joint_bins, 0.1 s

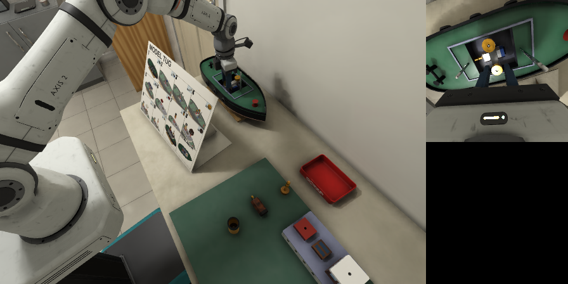R joints -14 61 68 0 51 -149, 721 163 105, 0 1 -100, -31 -95 -1, 31. Torso joints 604. Base. Camera 307 -386 675, 28 50 -82, 79 -60 -10

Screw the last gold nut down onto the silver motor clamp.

128 128 128 128 128 128 38 128 128 128 128
